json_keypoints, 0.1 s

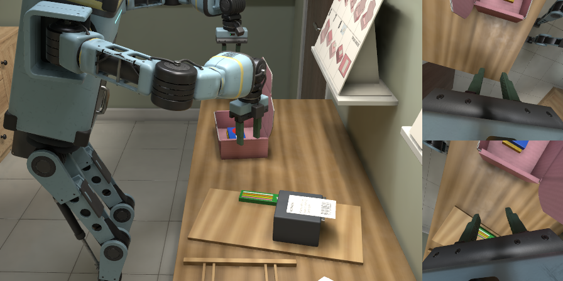R 510 -212 128, 0 1 -100, 80 61 0, 56. L 499 258 209, -3 0 -100, -100 -2 3, 36. Base. Camera 344 -1471 770, 4 89 -46, 100 -5 -1
{"right": {"points": [510.2, -213.0, 248.5, 480.0, -235.3, 128.4, 540.3, -189.4, 128.6]}, "left": {"points": [502.8, 257.7, 328.8, 471.6, 257.3, 209.6, 527.3, 258.3, 208.0]}, "base": [0.0, 0.0, 0.000]}

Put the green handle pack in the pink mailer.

{"right": {"points": [517.7, -261.3, 242.5, 491.8, -289.2, 122.5, 543.7, -234.0, 122.4]}, "left": {"points": [503.1, 257.8, 328.0, 471.6, 257.5, 208.9, 527.4, 258.5, 207.2]}}
